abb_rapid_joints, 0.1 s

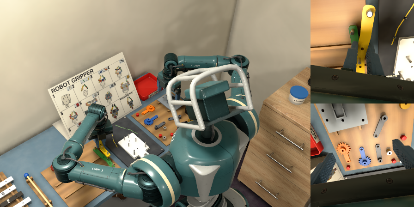R joints 93 54 -92 102 -88 90 -43, 466 -258 136, 0 0 -100, -100 -1 0, 110. L joints 82 35 -89 94 -97 87 -138, 479 140 70, -1 0 -100, -31 -95 0, 17. Torso joints 380. Base. Camera -429 694 1386, 51 -49 -71, -67 -74 3
T_ROB_R: MoveAbsJ [92.7,53.9,-92.0,101.7,-88.3,89.7,-43.0], vmax, fine, tool0;
T_ROB_R: g_MoveTo 110.0;
T_ROB_L: MoveAbsJ [81.9,34.7,-89.2,94.5,-96.8,87.1,-137.9], vmax, fine, tool0;
T_ROB_L: g_MoveTo 17.3;
Set_torso [380.2];
Set_base [0.0,0.0,0.0];

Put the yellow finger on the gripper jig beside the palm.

T_ROB_R: MoveAbsJ [92.7,53.9,-92.0,101.6,-88.2,89.7,-43.0], vmax, fine, tool0;
T_ROB_L: MoveAbsJ [82.1,25.2,-89.3,86.6,-97.2,87.0,-141.8], vmax, fine, tool0;
T_ROB_L: g_MoveTo 9.0;
Set_base [0.0,0.2,0.0];
